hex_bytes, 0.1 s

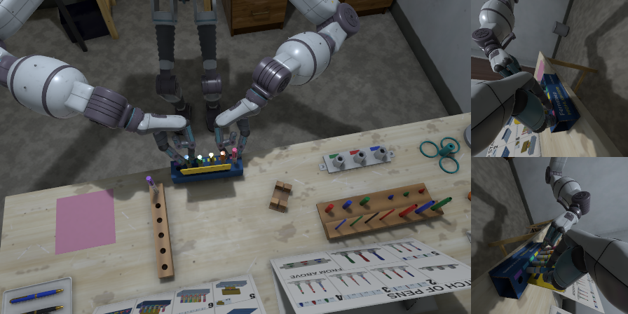R -134 862 423, 37 77 -52, 88 -11 46, 1, tips 22 42 153, 24 70 155, 9 56 78. L -4 913 464, 4 76 -65, 99 5 12, 4, tips 20 -41 153, 23 -77 155, 9 -54 87. Base. Camera 987, 1 90 44, 100 -1 0

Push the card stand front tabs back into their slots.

800800800800800800FBC800800800800800800800800800800800800800800800F4D8008107FF800800800800800800800800800
